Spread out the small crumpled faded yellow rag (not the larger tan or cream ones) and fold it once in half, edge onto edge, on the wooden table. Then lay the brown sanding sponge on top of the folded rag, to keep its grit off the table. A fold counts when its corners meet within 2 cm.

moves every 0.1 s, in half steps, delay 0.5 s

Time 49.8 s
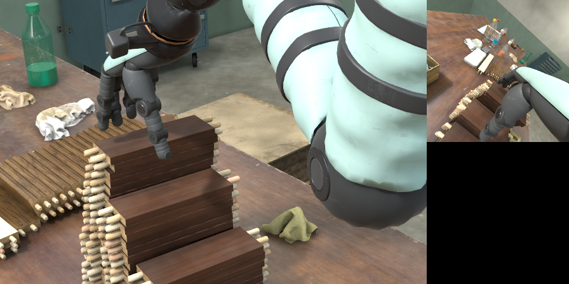C526 R476586438500600500438500578096t515488623i526605624m505606625r484606622l460602603e531562368

hold
B500499501
B499496504
B498492507
B496488511
B495484515
B494479518
B494475522
B493472525
B492469529
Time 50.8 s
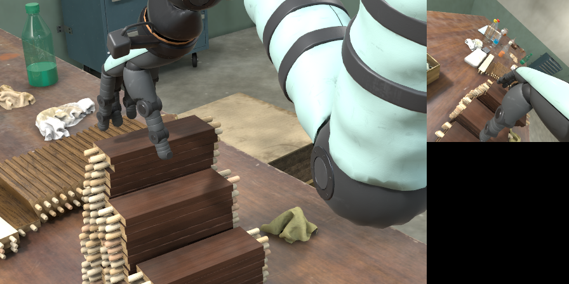C526 R476586438500600500437500578096t515488623i526605624m505606625r484606622l460602603e532562368

B491465532
B490461535
B489458538
B489455541
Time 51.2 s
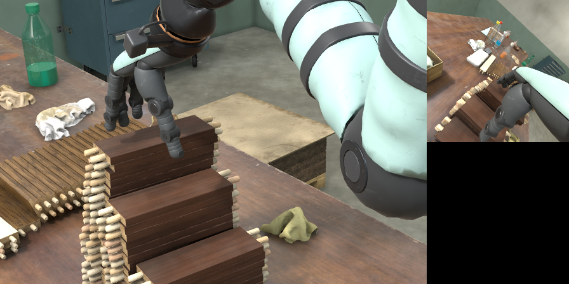C526 R479586438500600500433500574096t515488623i526605624m505606625r484606622l460602603e539562372

B488452544
B487449546
B487446549
B487443551
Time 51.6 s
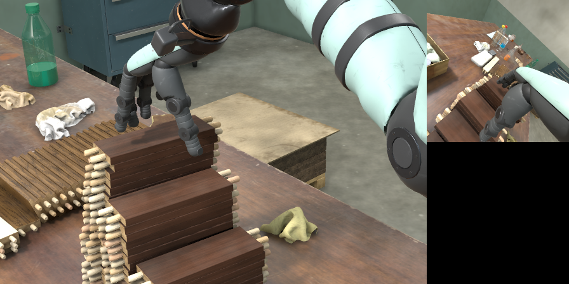C526 R484586439500600500426500567096t515488623i526605624m505606625r484606622l460602603e550562378

B486440554
B485439556
B485437557
B485434559
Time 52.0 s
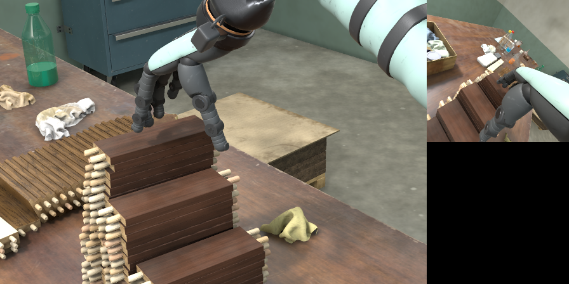C526 R490586440500600500417500557096t515488623i526605624m505606625r484606622l460602603e564562388

B485433560
B484431562
B484430563
B484429564
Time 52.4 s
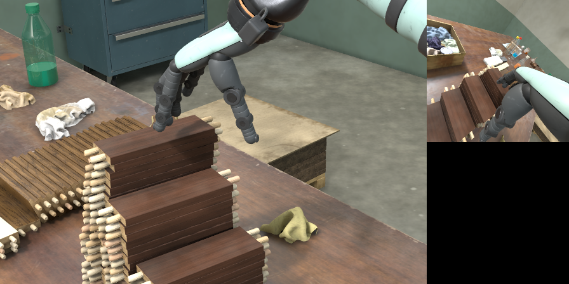C526 R498586442500600500409500542096t515488623i526605624m505606625r484606622l460602603e579562404

B484429565
B484428565
B484428565
B484428565
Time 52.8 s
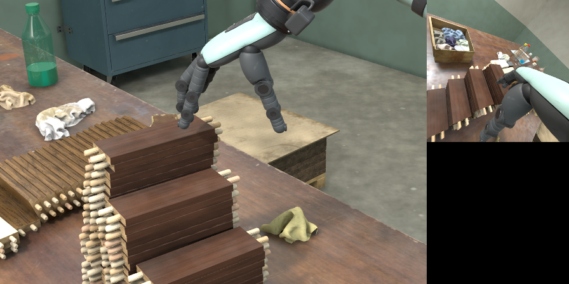C526 R505586447500600500403500525096t515488623i526605624m505606625r484606622l460602603e592562424

B484428565
B483428565
B484429564
B484429563
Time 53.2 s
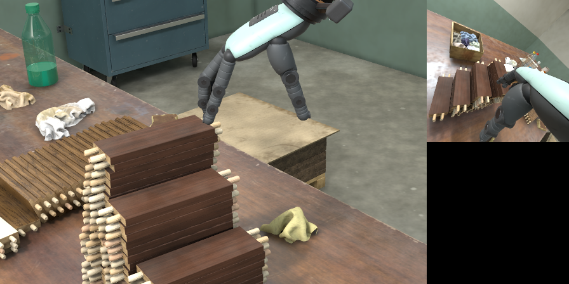C526 R513586453500600500400500505096t515488623i526605624m505606625r484606622l460602603e602562448

B484431562
B484432562
B485434560
B485435558
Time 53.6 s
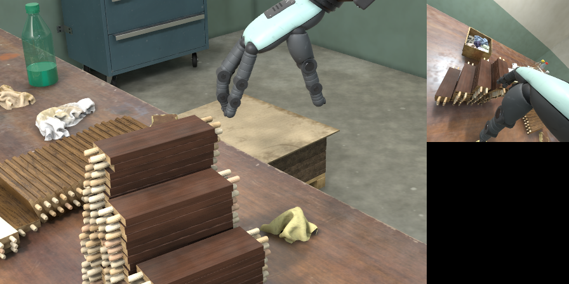C526 R519586460500600500401500485096t515488623i526605624m505606625r484606622l460602603e607562474

B485437557
B486440555
B487442552
B487444550
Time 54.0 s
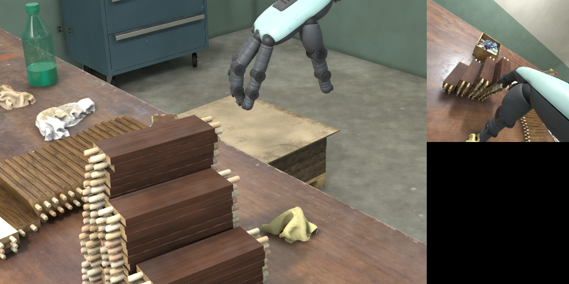C526 R523586469500600500406500466096t515488623i526605624m505606625r484606622l460602603e608562499

B487447548
B487450545
B488453542
B489456540
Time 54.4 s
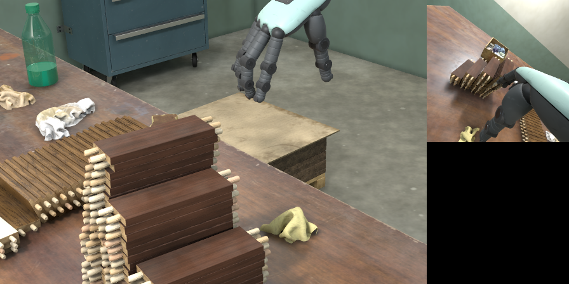C526 R526586477500600500414500450096t515488623i526605624m505606625r484606622l460602603e603562521

B490460537
B491464534
B491467530
B492470527
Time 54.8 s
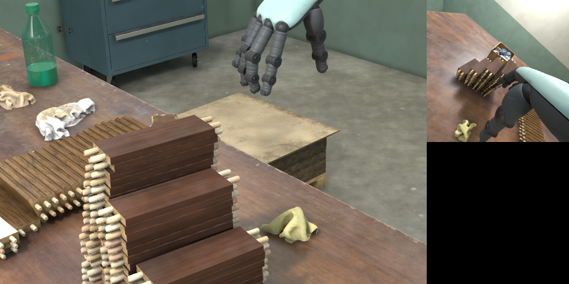C526 R526586484500600500422500437096t515488623i526605624m505606625r484606622l460602603e597562540

B493474524
B494478520
B495482516
B496485513
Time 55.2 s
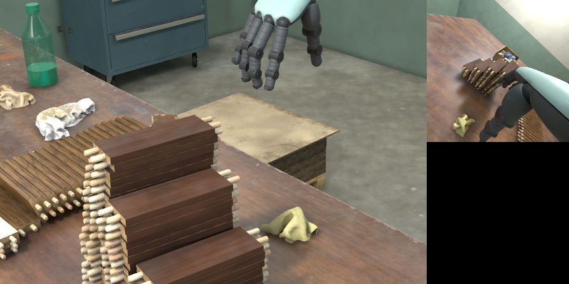C526 R526586490500600500430500429096t515488623i526605624m505606625r484606622l460602603e590562553

B497489510
B498494506
hold
hold
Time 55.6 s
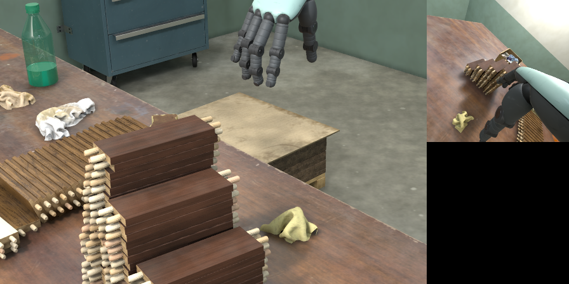C526 R526586493500600500435500424096t515488623i526605624m505606625r484606622l460602603e584562561

hold
hold
hold
R500510500e500510500
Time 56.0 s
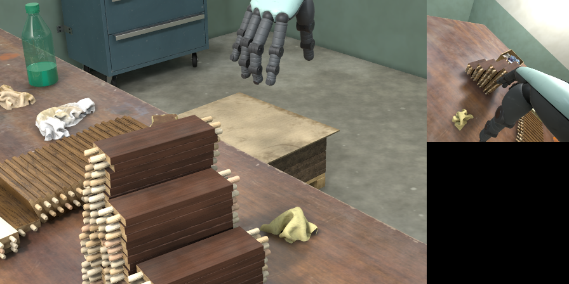C526 R526586495500600500438500422096t515488623i526605624m505606625r484606622l460602603e582562565

R500522500e500522500
R500526500e500526500
R500518500e498520499
hold
hold
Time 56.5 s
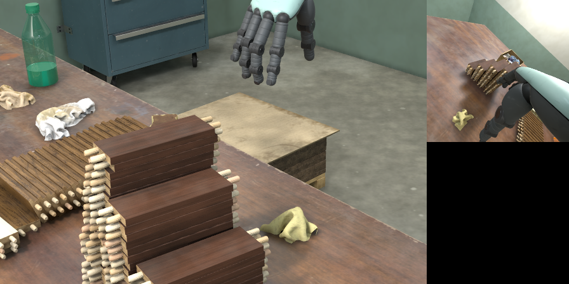C526 R526586495500600500438500422096t515488623i526605624m505606625r484606622l460602603e582562564

hold
hold
R503520499500494500500t500501500i500499500m500499500r500499500l500499501
R503542497500486500500t500504501i500496501m500495500r500495500l501497502
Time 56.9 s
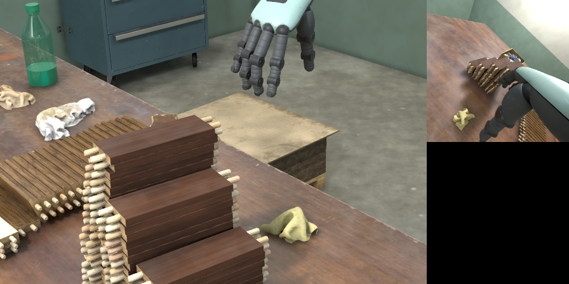C526 R526591495500600500438500422096t515488623i526605624m505606625r484606622l460602603e582567565

R507562498500480500500t500508501i499493501m500492500r501492500l501494503
R503574497497476501500t500510501i499491501m500490500r501490500l502493504
R507588498497472501500t500511500i499490500m500489500r501490500l502492503
R507594498499470502500t500510500i499490500m500489500r501490500l502492503
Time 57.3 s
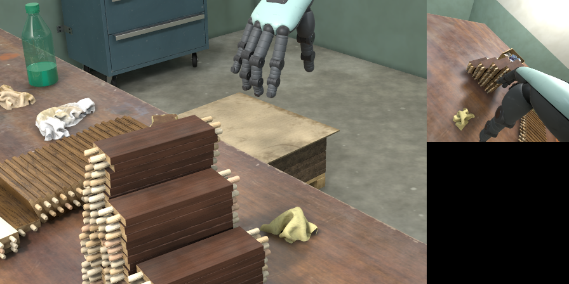C526 R526591495500600500438500422096t515488623i526605624m505606625r484606622l460602603e582567564

R506594496499470502500t500510500i499490500m500489500r501490500l502492502
R506594496497470501500t500511500i499490500m500490500r501489500l502491501
R506588496497472501500t500511500i499490500m500490500r501489500l502491500
R506578496499474502500t500503500i500500499m500499500r500495500l501496500
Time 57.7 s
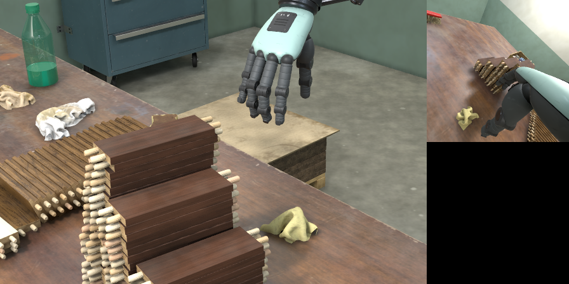C526 R527604494500600500449500414087t515496624i525597626m505598625r485598622l462596607e590570569

R505560498500480500500t500513498i500495499m500496499r500496500l501496500
R503540499500488500500t499500500i500497500m500497500l500498500
R501520498500494500500t500502500i500495500m500495500r500498500l501497500
R503508499t501508499i500495500
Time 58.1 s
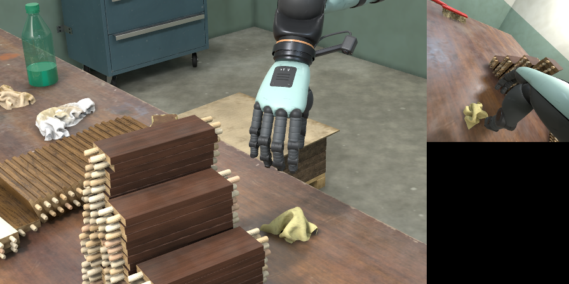C526 R528625493500600499471499404060t515509624i524584626m505584625r486584622l464584610e591570570

Rt500500501i500499500m500499500r500499500l500499500
Rt500498500
R500500500
R500518500t500498500
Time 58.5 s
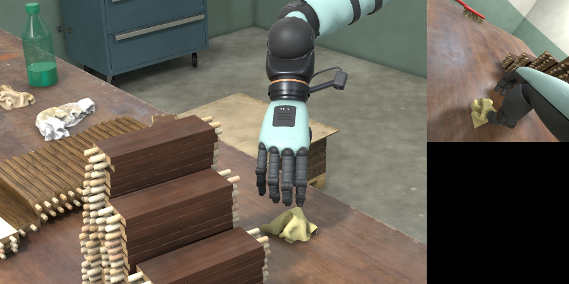C526 R529638493500600499486499401043t515520624i523578625m505578625r487577622l465578610e587569568

R500538500
R500542500
R498538499
R500534500
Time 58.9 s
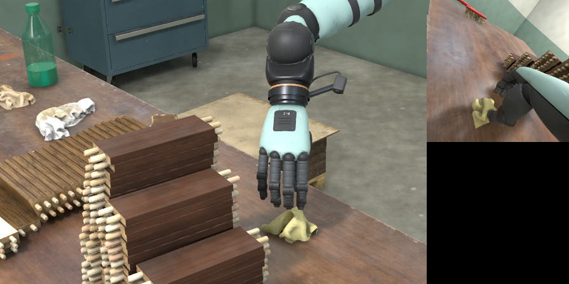C526 R529639492500600499486499401041t515520624i523575625m505576625r487576622l466576610e587569568

R500532500
R500530500
R500526500
R500516500
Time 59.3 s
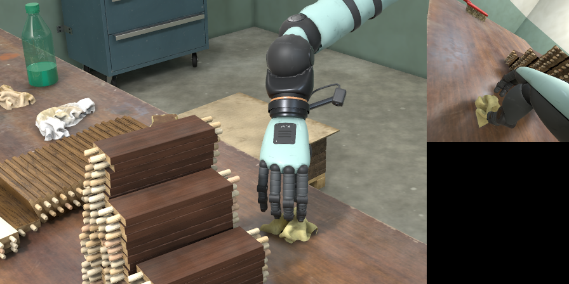C526 R529646492500600499486499401043t515518624i523576625m505576625r487576622l466576610e586568567

hold
Rt499502500
hold
Rt499500500i500502500m500503501r500502500l500502500
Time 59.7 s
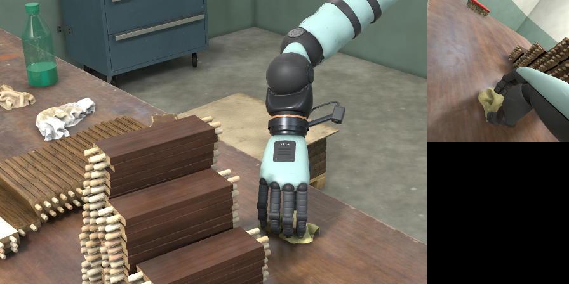C526 R529653492500600499486499401043t515518624i523576625m505576625r487576622l466576610e584567566

Rt499496500i501506500m500507501r499506500l499506500
R503506503t498491500i501509500m500512501r499509500l498509500
R503506503498500499500t498486500i501513500m500517500r499510500
Rt499482499i501512500m500520499r499510500l498509499
R503506503t500480498i501510500m500520498r499510500l498509498
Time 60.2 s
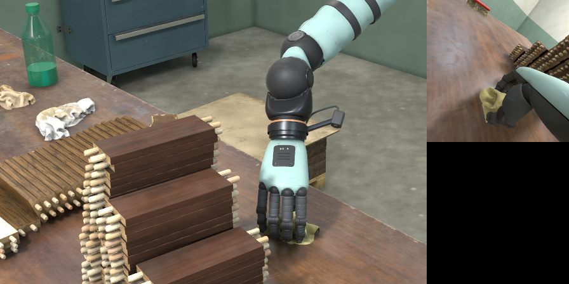C526 R529654492500600499486499401044t516516624i523576625m505575625r487576622l466576610e583567565

Rt500480497i501509500m500518498r499511500l498510497
Rt501483497i501506501m500516498r499510500l498508496
Rt501486495i501507500m500514498r499509500l498508496
Rt501496499i501508498m500503501r499507500
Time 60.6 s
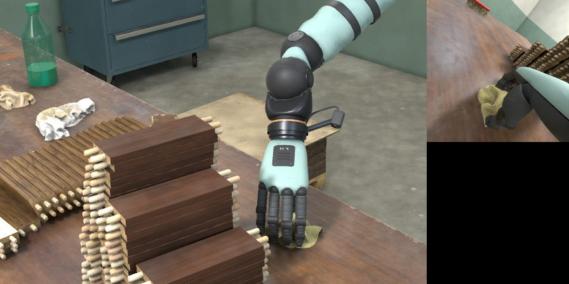C526 R528654492500600498486498401066t514508624i524588625m505589625r486587622l464586609e583567565

Rt500505502i501508497m500494502
Rt500508504m500490503
hold
Rm500495501
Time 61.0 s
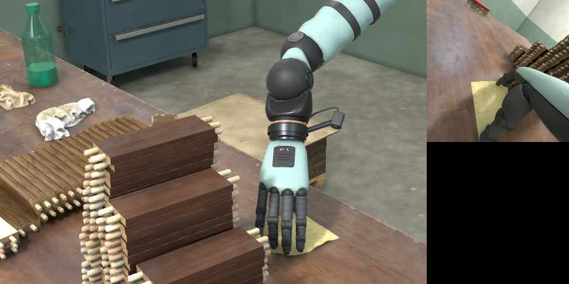C526 R529655492500600498486498401096t514483621i525600626m505613623r484600622l461598605e583567565

Ri500502500m500496501
Ri500501500m500496501
Rm500496501
hold
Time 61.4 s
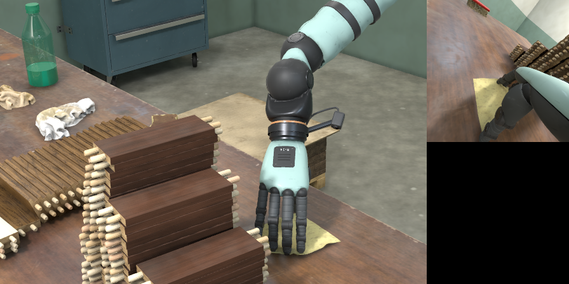C526 R529655492500600498486498401096t515486622i526605625m505610625r484606622l460602603e583567565

hold
R502484501
R502462501
R500442500m500501500
R498432499
R500440500
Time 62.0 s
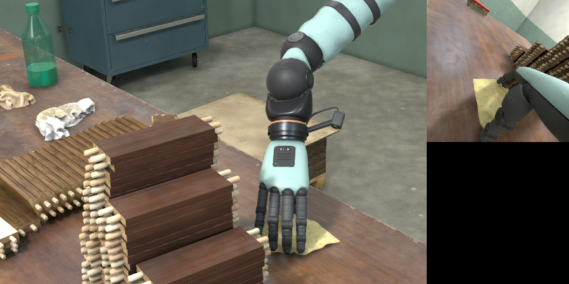C526 R529655492500600498486498401096t515487623i526606624m505607625r484606622l460602603e583567565

R498456499
R498476499
R500492500
hold
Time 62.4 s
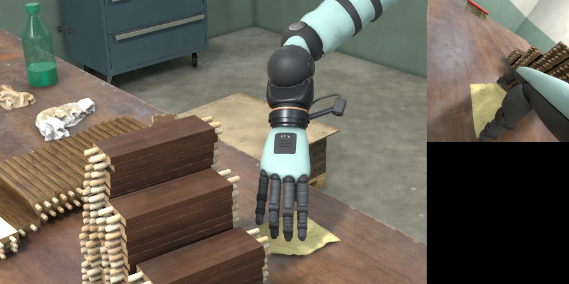C526 R529647492500600498486498401096t515487623i526606624m505605626r484606622l460602603e586568567

hold
hold
hold
hold
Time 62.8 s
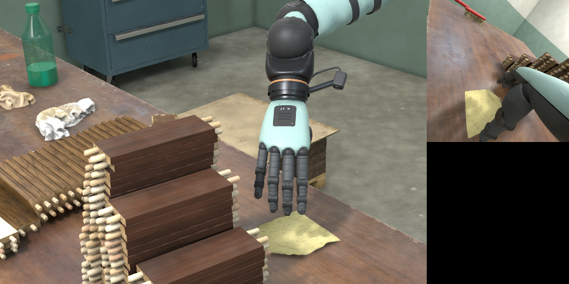C526 R529637492500600498486498401096t515487623i526606624m505606626r484606622l460602603e587569568

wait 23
R506506502502514501500t500509502i499494501m500497500r500497500l500498501
R512514502503530499500t500512502i499491501m500494500r501494500l501495502
R518520504503536499500t500514501i499489500m500491499r501491500l501493503
R511518504503536499500t500512500i499490500m500490500r501490500l501494503
R516516504503534499500t500510500i499490500m500490500r501490500l501494503
R516516504503534499500t500510500i499490500m500489500r501490500l502493503
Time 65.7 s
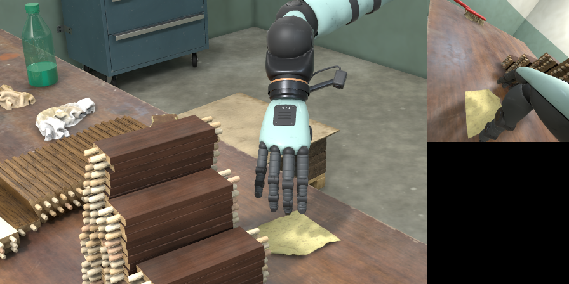C526 R529637492500600498486498401096t515487623i526606624m505606626r484606622l460602603e587569568

R515518505502534501500t500508500i499490500m500489500r501490500l502493502
R513518505502536501500t500506500i500495500m500489500r501489500l502492501
R513518505503536499500i500495500m500495500r500496500l502492500
R512516502503534499500t500503500i500496500m500495500r500496500l501496500
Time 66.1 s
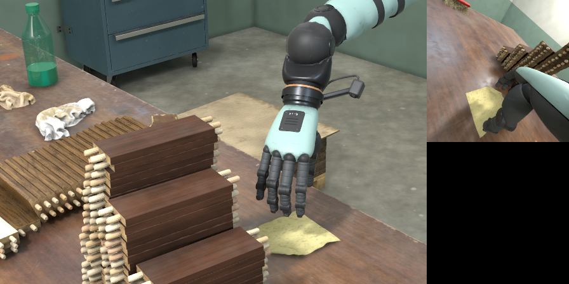C526 R532640493501600500463501407076t515503624i525593625m505596625r485596622l462596606e597571571

R513516505503534499500i500498500m500499500r500497500l501495500
R515518505503534499500t500512498i500494499m500496499
R511522504503528499500t500501500i500499500m500499500
R506522500502520501500m500499500
